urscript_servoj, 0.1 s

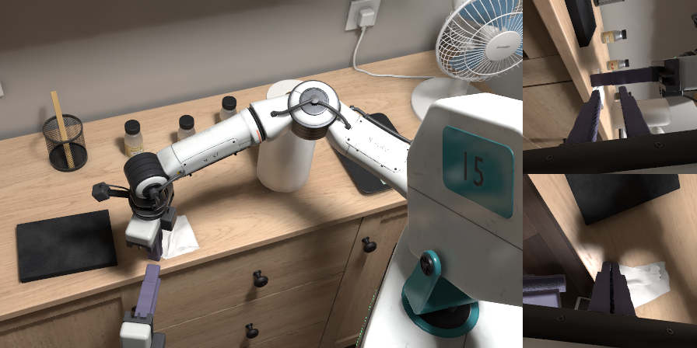R joints 102 13 -116 66 -73 77 38, 566 -109 854, 1 -7 -100, 17 -98 7, 2. L joints 65 39 -96 90 24 22 -49, 531 -41 884, 32 -94 -8, 2 -8 100, 30. Torso joints 306. Camera 176 516 1962, 19 -62 -76, -92 -39 9
servoj([1.7741, 0.2250, -2.0163, 1.1450, -1.2719, 1.3443, 0.6714]) # right
rq_move(251) # right
servoj([1.1286, 0.6826, -1.6715, 1.5704, 0.4211, 0.3876, -0.8479]) # left
rq_move(195) # left
set_torso([0.306])

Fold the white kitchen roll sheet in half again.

servoj([1.7713, 0.2219, -2.0230, 1.1429, -1.2769, 1.3472, 0.6725]) # right
rq_move(245) # right
servoj([1.1295, 0.6819, -1.6722, 1.5691, 0.4211, 0.3878, -0.8468]) # left
